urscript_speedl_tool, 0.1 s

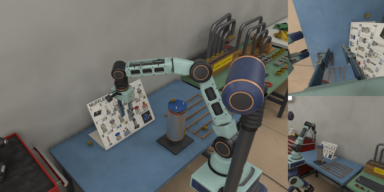R -92 831 1040, 7 99 12, -84 -1 54, 43. Base. Camera 1144, 0 57 82, 100 0 0

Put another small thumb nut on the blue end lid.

speedl(in_tool([0.000, 0.000, 0.000, 0.00, 0.00, 0.00]), a=5)
rq_move(176)
set_base([-0.016, 0.155, 0.00])
